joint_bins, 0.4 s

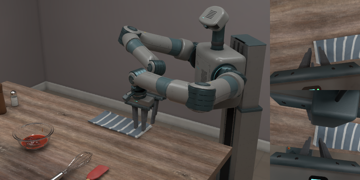R joints 109 -4 -97 106 -84 75 -117, 456 175 49, 15 10 -98, 71 -70 4, 32. L joints 110 50 -104 118 -73 82 111, 512 231 49, -5 -10 -99, 71 -70 4, 30. Torso joints 633. Camera 856 1739 888, -19 -90 -39, -98 21 0

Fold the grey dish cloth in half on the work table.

125 128 124 131 124 126 131 63 126 128 123 132 122 122 131 59 128
